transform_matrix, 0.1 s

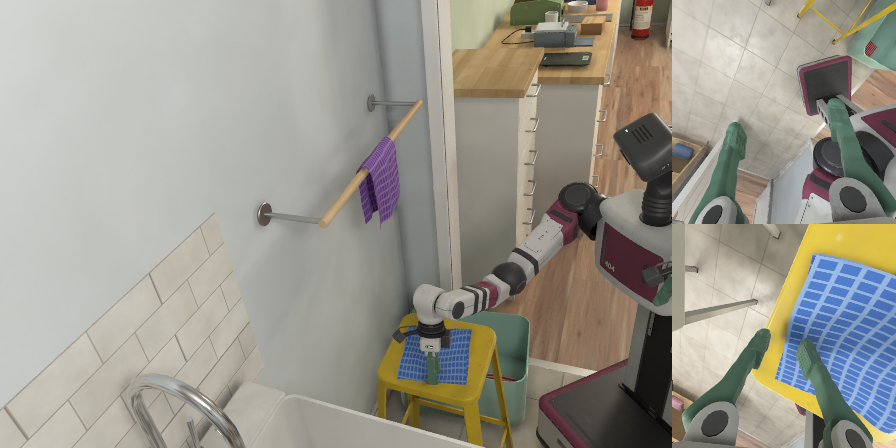R 614 -77 682, 13 20 -97, -56 -80 -24, 35. L 270 288 1012, 0 0 -100, 0 -100 0, 100. Camera 1024 827 1799, -21 -82 -54, -93 34 -15
right matrix: 0.821 -0.556 0.127 0.614 -0.571 -0.797 0.198 -0.077 -0.009 -0.235 -0.972 0.682; gripper: 0.035
left matrix: 1.000 0.000 0.002 0.270 0.000 -1.000 -0.003 0.288 0.002 0.003 -1.000 1.012; gripper: 0.100

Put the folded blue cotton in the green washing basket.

right matrix: 0.817 -0.544 0.193 0.623 -0.577 -0.765 0.286 -0.066 -0.008 -0.345 -0.939 0.693
